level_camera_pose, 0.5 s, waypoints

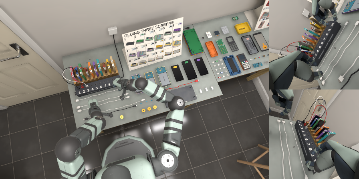R -92 1129 316, -12 98 -14, -76 0 65, 13, tips 12 22 104, 13 58 105, 6 37 63, -8 34 55. L -227 1108 192, -21 98 -4, 26 1 -97, 12, tips 13 -22 105, 13 -56 105, 5 -36 62, -8 -34 55. Base. Camera 1253, 2 96 26, 100 -2 0
R477782329488598486424500565013t500500500i500500500m500500500r500500500 L443777298479598496526501403012t500500500i500500500m500500500r500500500 B500500500

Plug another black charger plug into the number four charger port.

R491785317471595487457499590013t500501500i500499500 L426802283450585486528500404012r500500499
